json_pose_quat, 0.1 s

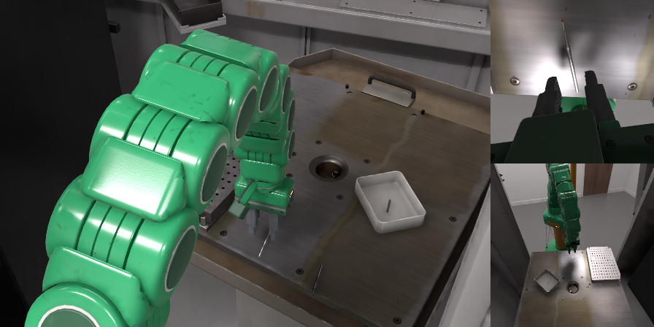R 481 420 42, -1 0 -100, 71 -71 0, 30. Camera 144 -236 882, 31 67 -67, 90 -43 -2
{"arm": {"position": [0.481, 0.420, 0.042], "rotation": [0.000, 0.924, 0.381, -0.003], "gripper": 0.030}}

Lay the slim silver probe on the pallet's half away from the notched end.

{"arm": {"position": [0.481, 0.420, 0.039], "rotation": [0.000, 0.923, 0.386, -0.003], "gripper": 0.015}}
